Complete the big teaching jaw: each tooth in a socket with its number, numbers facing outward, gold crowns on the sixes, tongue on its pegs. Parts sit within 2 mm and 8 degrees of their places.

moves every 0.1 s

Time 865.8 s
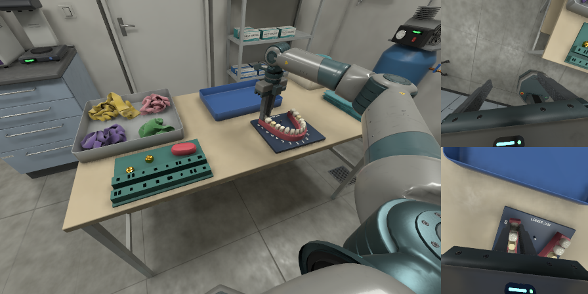C544 R552618420500600500586500550023e605557354 L362567267500600500569500573128e340534193 E472544

hold
hold
R501499499
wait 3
R501499499500500500514
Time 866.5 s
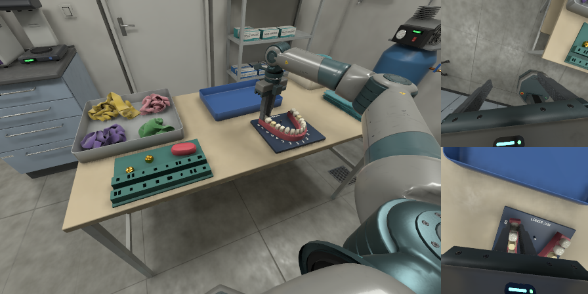C544 R552618420500600500586500550023e605557353 L362567267500600499569500573128e340534192 E472544

R501499499500500500507
hold
R500499499
hold
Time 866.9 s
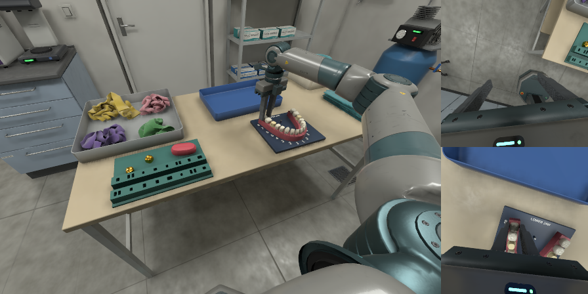C544 R552618420500600500586500550030e605557353 L362567267500600500569500573128e340534192 E472544

R499494499
R498488499
R497478499
R495471497
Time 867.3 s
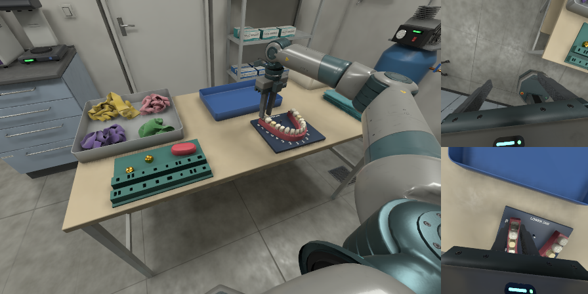C544 R551614420500600500586500550030e605556354 L362567267500600499569500573128e340534192 E472544

R484470491
R470475482500500500509
R456484474
R447492468
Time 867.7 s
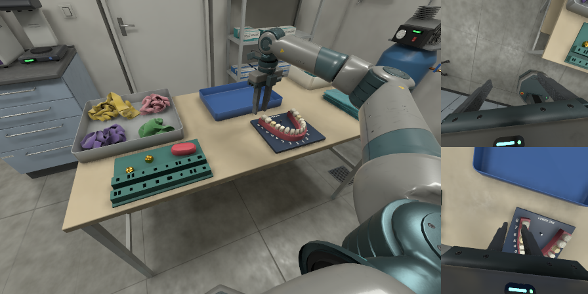C544 R541606414500600500586500550039e602553355 L362567267500600499569500573128e340534193 E472544

R442496466
R439498466
R439498467e467498514
R438499466
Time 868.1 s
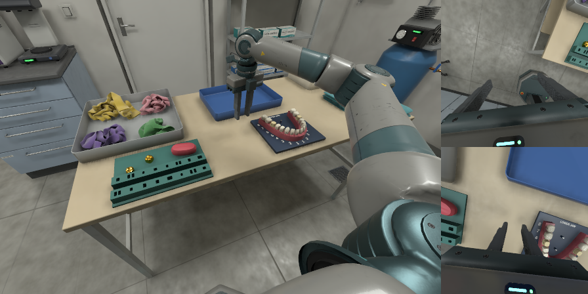C544 R521606403500600500586500550039e594553359 L362567267500600499569500573128e340534192 E472544

R439499465499501501500
R439500465
R439500465
R438500465
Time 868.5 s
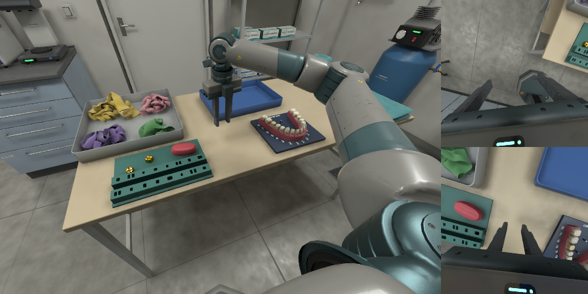C544 R502606394500600500587500549039e581553364 L362567267500600499569500573128e340534192 E472544

R438499466500500500500
R439498466
R440498466
R440498466e444497505
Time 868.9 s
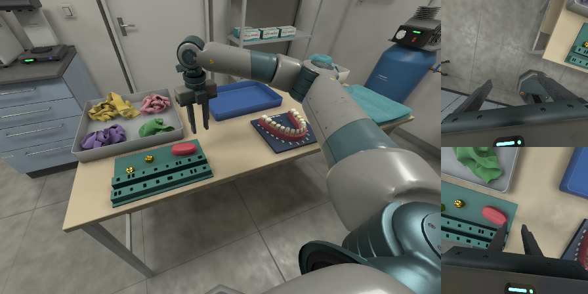C544 R479606381500600500587500549039e564553367 L362567267500600499569500573128e341534192 E472544

R440498465500501501500e444496502 Le500498501
R441498465e444495500
R442498465
R442496466
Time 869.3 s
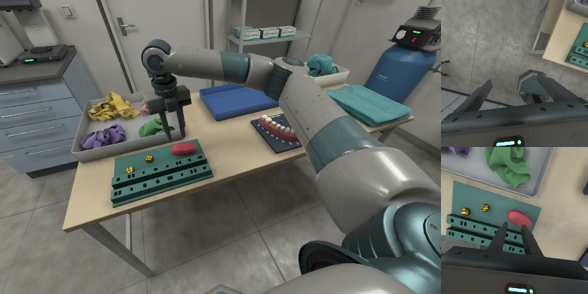C544 R462606371500600500587500549039e545551368 L362567267500600500569500573128e341534192 E472544

R440496467
R438497466
R438499466
R440502466
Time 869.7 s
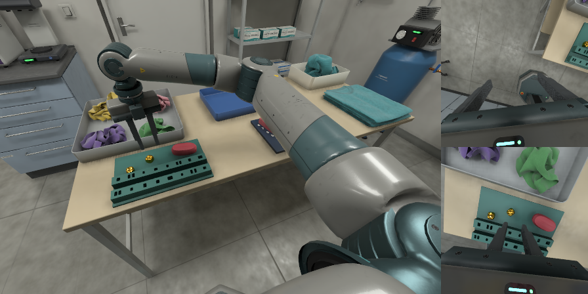C544 R441605360500600500587500549039e525550364 L362567267500600500569500573128e341534192 E472544

R446507469
R453514473500501501500
R466519480
R479522487
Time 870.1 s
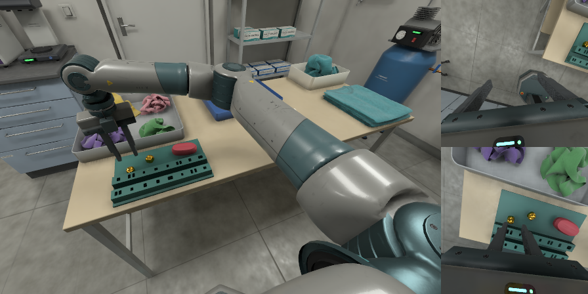C544 R423610351500600499588500548039e508551359 L363567267500600500569500573128e341534193 E472544

R491519493
R497516497
R500511499
R500508499
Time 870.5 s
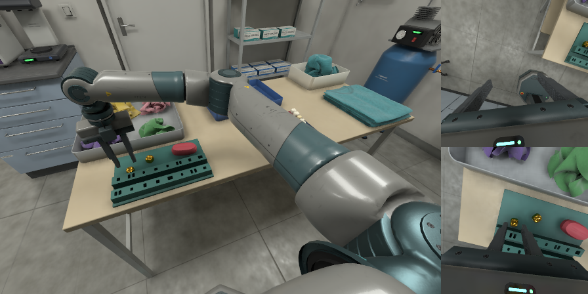C544 R421615349500600500588500548039e506555357 L363567267500600500569500573128e341534193 E472544

R501506499
R501504500
R501502500
hold
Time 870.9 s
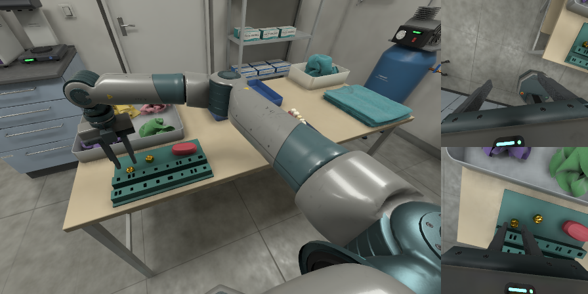C544 R421617350500600500588501548039e506556357 L362567267500600500569500573128e341534193 E472544

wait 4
R502499500
hold
hold
R502504499500504500503
R502510498500507500500
R502519499500507500496
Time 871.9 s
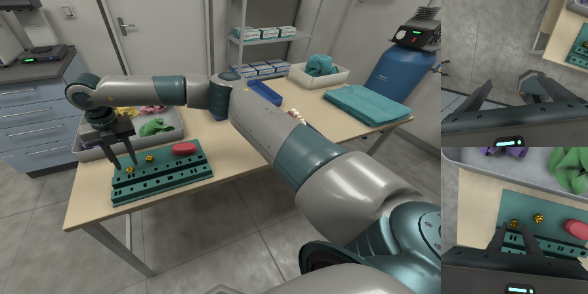C544 R421619349500600500590500544039e506557358 L362567267500600500569500573128e341534193 E472544

R501525499
R500523500
R501516499
R501508499
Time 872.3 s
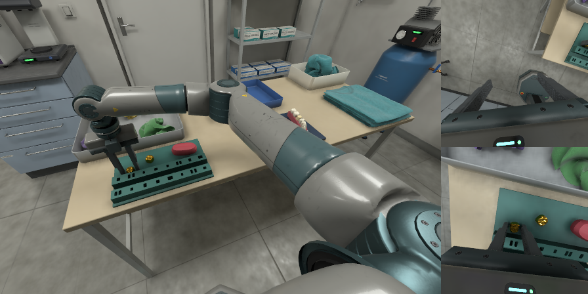C544 R421626349500600499591500542037e506561357 L362567267500600500569500573128e341534192 E472544

hold
hold
R501499500500500500463
hold
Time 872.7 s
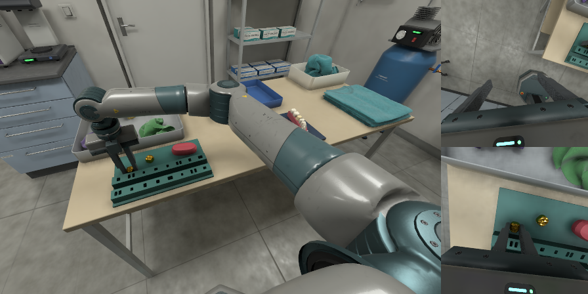C544 R421627349500600500591500542026e506562357 L362567267500600500569500573128e341534193 E472544

hold
hold
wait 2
R502491500
R503481500
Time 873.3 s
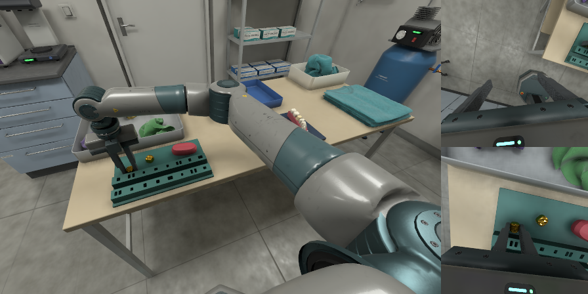C544 R421626349500600499591500542026e506562357 L362567267500600500569500573128e341534192 E472544

R503465501
R505452502500501500500
R516447506500502500500
R531449511500503500500
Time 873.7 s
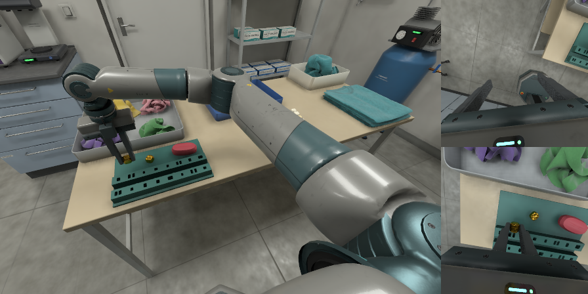C544 R424611351500600500592500540026e508554358 L363567267500600500569500573128e341534193 E472544

R548462518500503500500
R561476523500504499500
R567488526500504499500
R569496527499504499500
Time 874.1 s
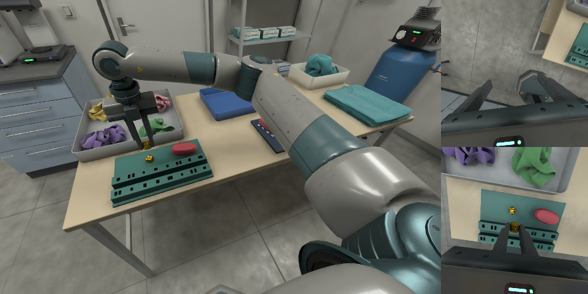C544 R443603358499600501593500536026e524549364 L362567267500600500569500573128e341534192 E472544

R570499527499503499500
R570500527499503499500
R570500527500503500500
R569500528500503500500
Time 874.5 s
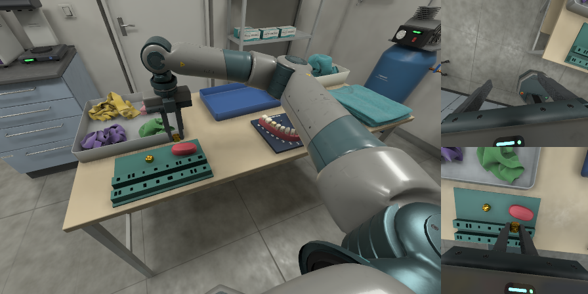C544 R466603368499600500594501533026e547550368 L362567267500600500569500573128e341534192 E472544

R567501528500503500500
R565501529500504499500
R566501529500504499500
R569500530500504499500
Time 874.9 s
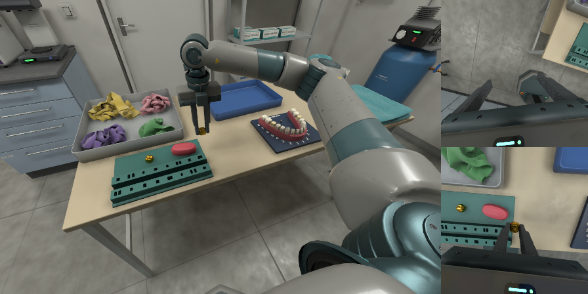C544 R487603377500600500596500529026e568552367 L362567267500600500569500573128e341534192 E472544

R571500529
R572501528500503500500
R571500526500503500500
R571498526500504500500
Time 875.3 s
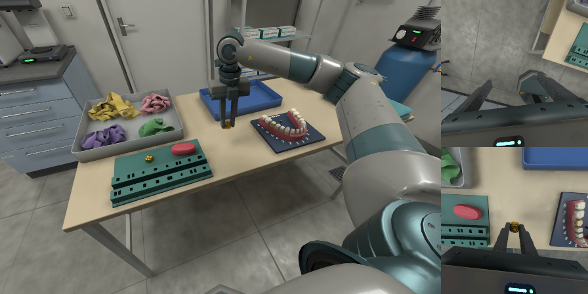C544 R511604387499600500597501526026e588553361 L362567267500600500569500573128e340534192 E472544

R571496527e549498479
R571496529500504499500e544497479
R570496530e540497479
R569497528501504499500
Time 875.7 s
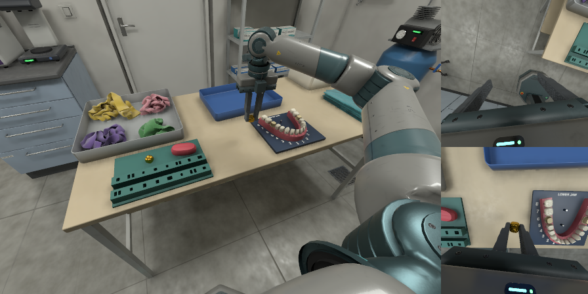C544 R534603397499600499598501522026e603552354 L362567267500600500569500573128e340534192 E472544

R567498527
R567499527501504500500
R568500527500504500500
R569499527500504500500
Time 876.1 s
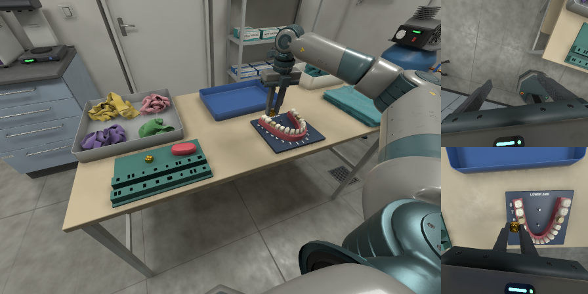C544 R553603405499600499598501518026e614553348 L362567267500600500569500573128e340534192 E472544

R569500527501503499500
R568501527501503499500
R565502525501503499500
R560504523501503499500
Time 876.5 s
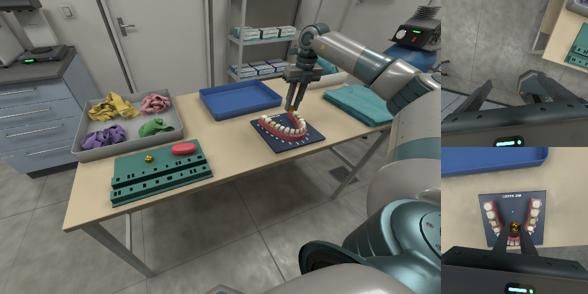C544 R578604415499600499599501514026e620553343 L362567267500600500569500573128e340534192 E472544

R548508518501503499500
R535512513
R520514507
R510513503
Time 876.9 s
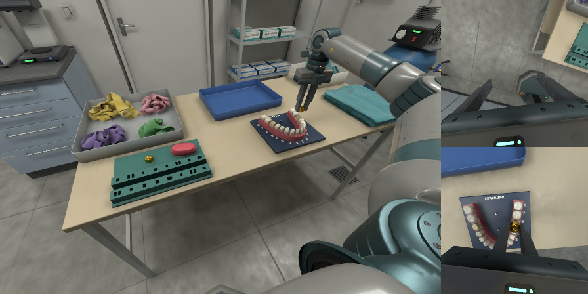C544 R590608419500600500599500512026e621554342 L362567267500600500569500573128e340534192 E472544

R504511499
R501510498
R500508497
R500507498
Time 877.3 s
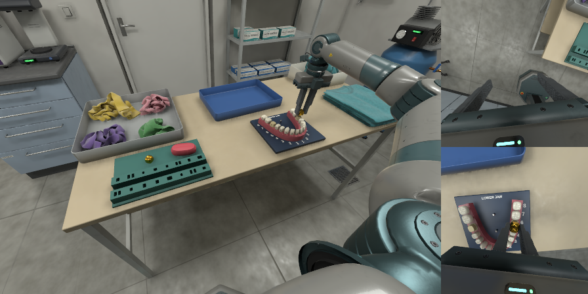C544 R590611419500600500599500512026e622555341 L362567267500600499569500573128e340534192 E472544

R500505499e500499501
R500503499e499498501
R500501499
hold
hold
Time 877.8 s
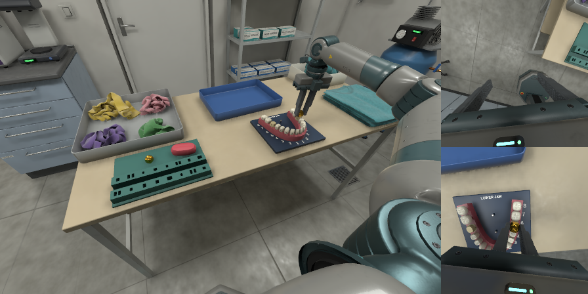C544 R590613419500600500599500512026e623555341 L362567267500600500569500573128e340534192 E472544

hold
hold
hold
R499499499
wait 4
R500500497
R501501496
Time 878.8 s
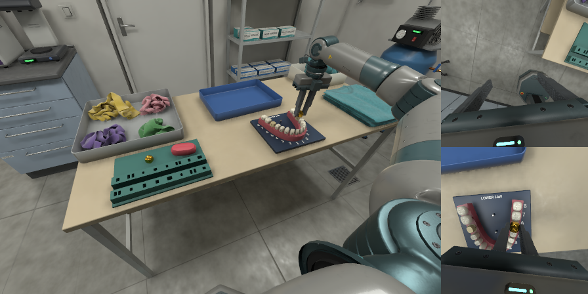C544 R590613419500600500599500512026e622555341 L362567267500600499569500573128e340534192 E472544

R501503497
R501504498
R500506499
R499506499
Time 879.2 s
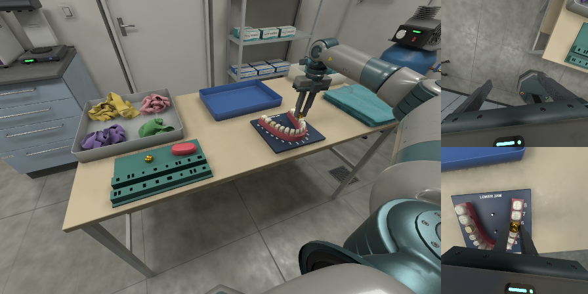C544 R590615418500600500599500512026e623555340 L362567267500600500569500573128e340534192 E472544

R499506499
R499506499
R500506499
R500505499
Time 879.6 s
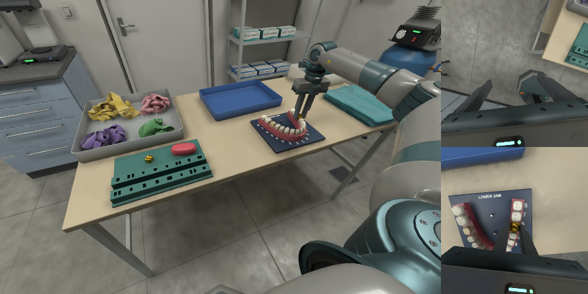C544 R590617419500600500599500512026e623556340 L362567267500600500569500573128e340534192 E472544

R499503500
hold
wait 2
R500499499
hold
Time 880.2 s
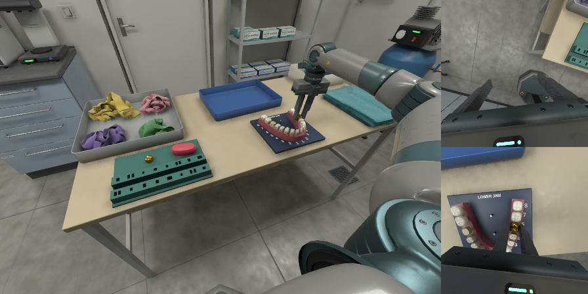C544 R590618419500600500599500512026e623556340 L362567267500600500569500573128e340534193 E472544

hold
hold
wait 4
R500499499500500500514
R500499499500500500507
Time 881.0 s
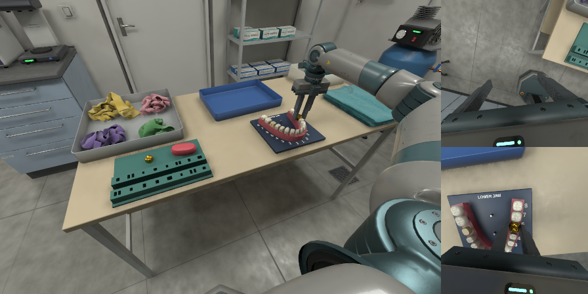C544 R590618419500600500599500512039e623556340 L362567267500600499569500573128e340534192 E472544

hold
hold
R500497499
R500491499
R499484498
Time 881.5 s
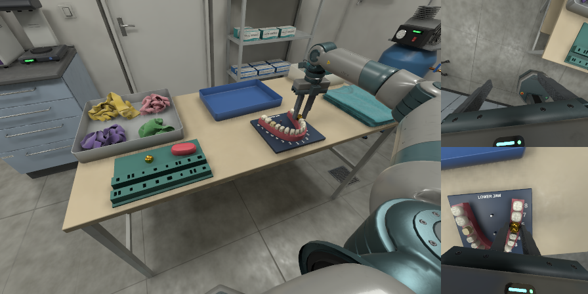C544 R590617419500600500599500512033e623556340 L362567267500600499569500573128e340534192 E472544

R496475496500501500500
R489470493500502500500
R474472488500503500500
R459480482500503500506
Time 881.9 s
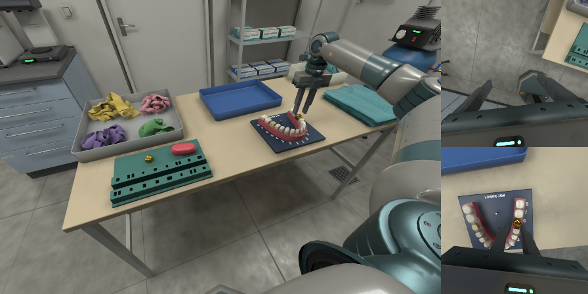C544 R587609417500600500599500510033e623554341 L362567267500600499569500573128e340534192 E472544

R445487479500504500500
R437492478500504500500
R432496477500504501500
R430499476499504501500e477500519
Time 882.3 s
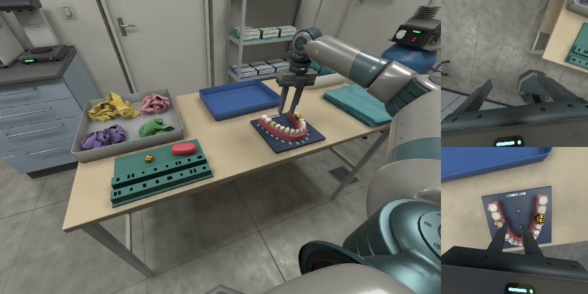C544 R567606410500600501600500506039e619554344 L362567267500600499569500573128e340534192 E472544

R431500475499505501500e474500520
R432499474499505500500e471500521
R433499474500505500500e468501522
R434498475500504501500e465500522
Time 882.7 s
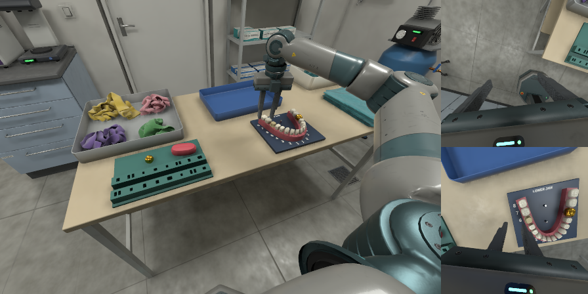C544 R544606402500600500600500500039e610554350 L362567267500600499569500573128e340534192 E472544

R434499475500504501500e462501522
R433500475499504501500e458501523
R433500474499504500500e455501522
R433500474500505500500e452500521
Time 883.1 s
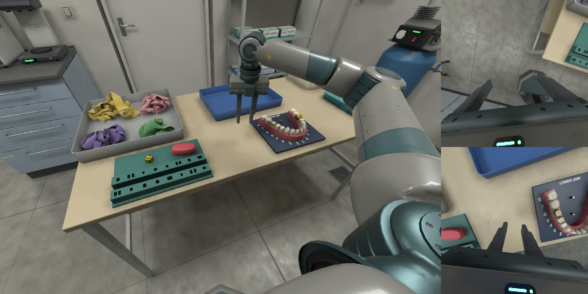C544 R522606394500600500600500495039e597554358 L362567267500600499569500573128e340534192 E472544

R433501474500505500500e450500520
R432502474500504501500
R432501475500504501500
R432499475500504501500
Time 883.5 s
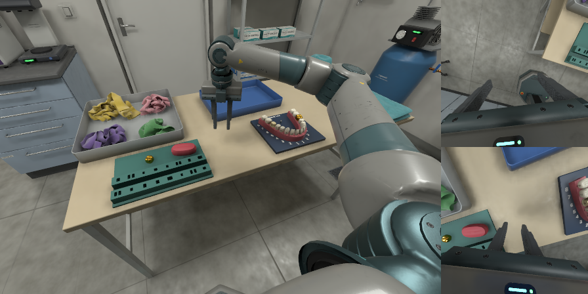C544 R499607386500600500600500490039e580554364 L362567267500600499569500573128e340534192 E472544

R433497475500505501500
R434497474500504501500
R434498475500504501500
R434499476500504500500
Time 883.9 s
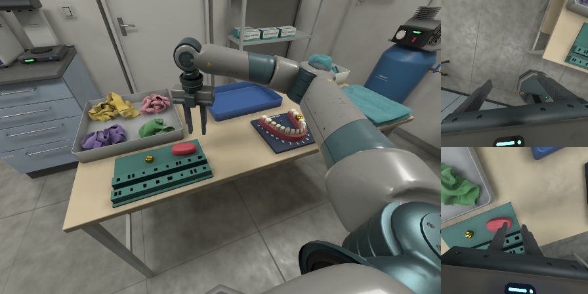C544 R477606378500600500599500485039e560554367 L362567267500600499569500573128e341534192 E472544

R434499477500505500500
R434499478500505500500
R435500478500504501500
R436502478501504501500
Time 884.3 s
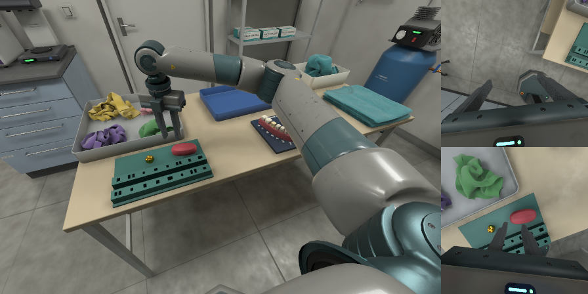C544 R454606371501600499598499479039e538553367 L362567267500600500569500573128e341534192 E472544

R440508480501504501500
R448514482501504501500
R463520486500503501500
R478521490500502501500
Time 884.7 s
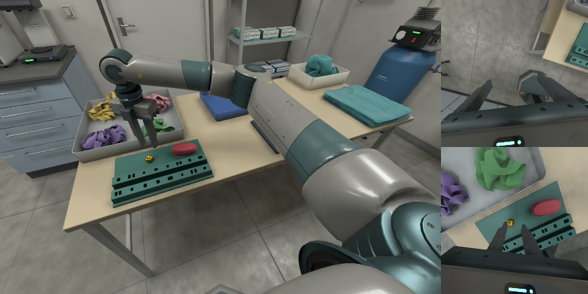C544 R436610365500600500597499475039e520555363 L362567267500600500569500573128e341534192 E472544

R491518495
R498513497
R501509499
R501506499
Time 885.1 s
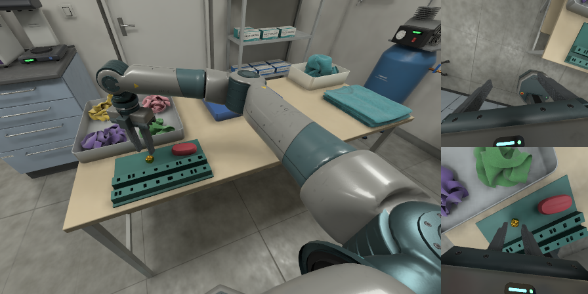C544 R433615364500600500597500474039e518558362 L362567267500600500569500573128e341534192 E472544

R501504499
hold
hold
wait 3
R503499500
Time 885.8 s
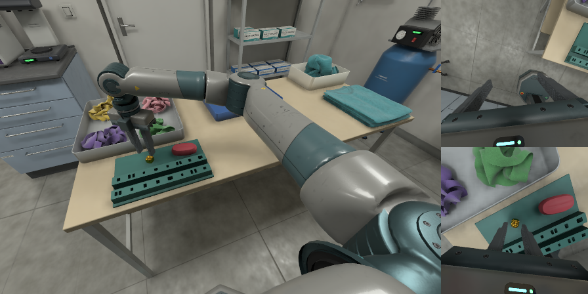C544 R433617363500600500597500474039e518558362 L362567267500600500569500573128e341534192 E472544

hold
hold
hold
R502500500500500500503
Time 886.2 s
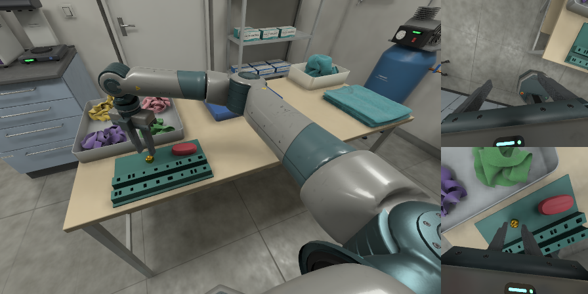C544 R434617364500600500597500474039e518558362 L362567267500600500569500573128e341534192 E472544

R502504499500501500500
R502509499500502500496
R503519498
R503525497
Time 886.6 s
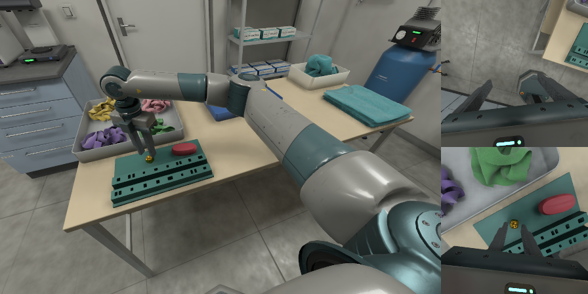C544 R434620363500600500596500473037e519560362 L362567267500600500569500573128e341534192 E472544

R502524498
R501516499
hold
hold
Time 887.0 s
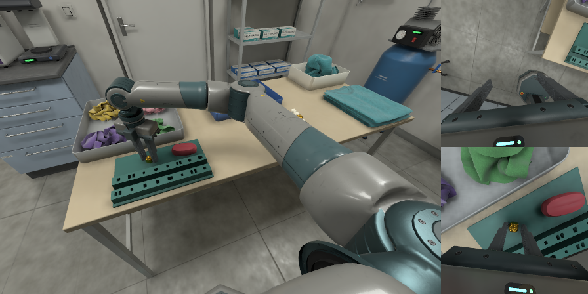C544 R434627363500600500596500473037e519564362 L362567267500600500569500573128e341534192 E472544

hold
R501499500500500501463
hold
hold
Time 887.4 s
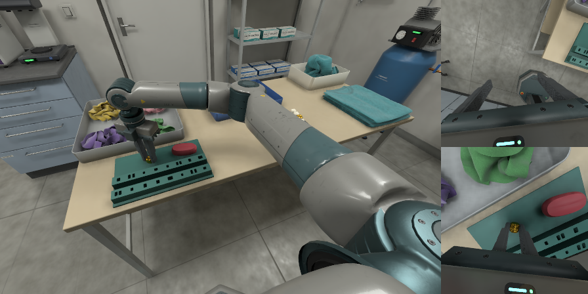C544 R434627363500600500596500473026e519564362 L362567267500600500569500573128e341534192 E472544

hold
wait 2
R502492499
R502482499
R504466501500497500500
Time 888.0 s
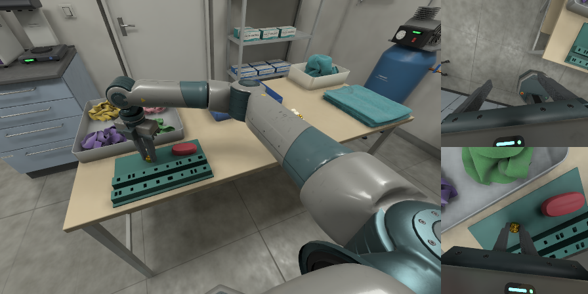C544 R434625363499600500596501473025e520563362 L362567267500600500569500573128e341534192 E472544

R508453502500494500500
R519447505500492499500
R531447508500490500500
R546460515500489500500
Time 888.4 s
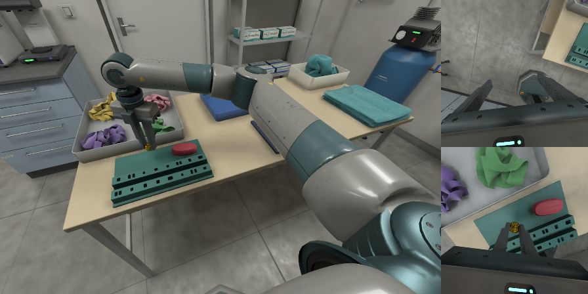C544 R439609365499600500598501480025e524554364 L362567267500600500569500573128e341534192 E472544

R557473521500488500500
R565486524500488499500
R569494523499488499500
R571497522499488499500
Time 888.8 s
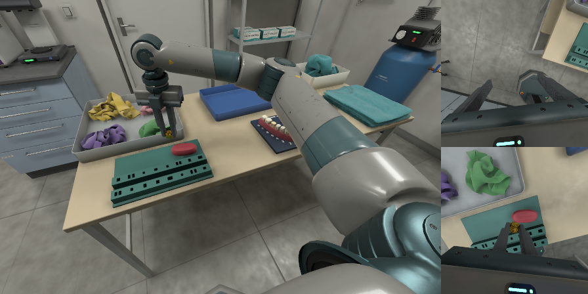C544 R456603371499600500600501493025e542551367 L362567267500600500569500573128e341534192 E472544

R572498522500487500500
R572499524500487500500e564501498
R572501524500488499500e564500494
R570502525500488499500
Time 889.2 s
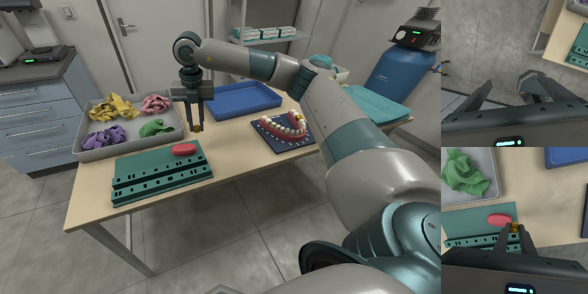C544 R482603380499600500600501509025e565552367 L362568267500600500569500573128e341534192 E472544

R569502524500488499500
R569500523500488500500
R570500522500488500500
R570500522500488500500
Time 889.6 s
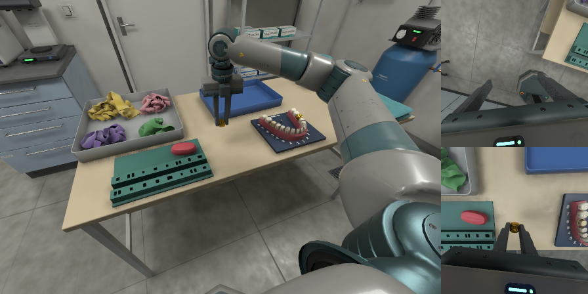C544 R505602388499600500597501523025e585552362 L362566267500600500569500573128e341534192 E472544

R569500523500488499500
R568499525500488499500
R567498526500488499500
R568498525500487500500
